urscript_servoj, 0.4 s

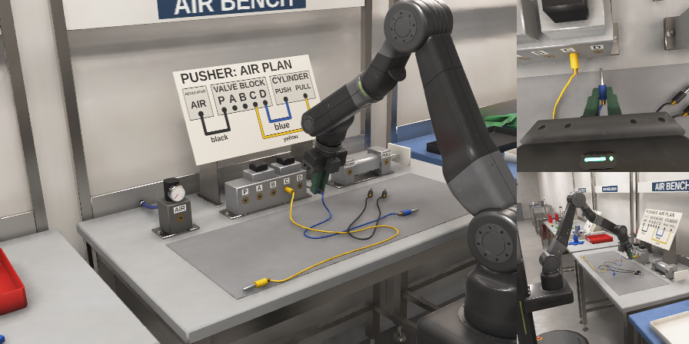R joints -6 37 85 -4 39 9, 642 -10 56, 34 0 -94, 0 -100 0, 13. Torso joints 363. Base. Camera -533 928 583, 80 -51 -30, -55 -83 -5
servoj([-0.1100, 0.6435, 1.4788, -0.0652, 0.6785, 0.1551])
rq_move(226)
set_torso([0.363])
set_base([0.000, 0.000, 0.0000])

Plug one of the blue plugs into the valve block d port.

servoj([-0.1105, 0.6693, 1.4514, -0.0628, 0.6740, 0.1523])
rq_move(255)
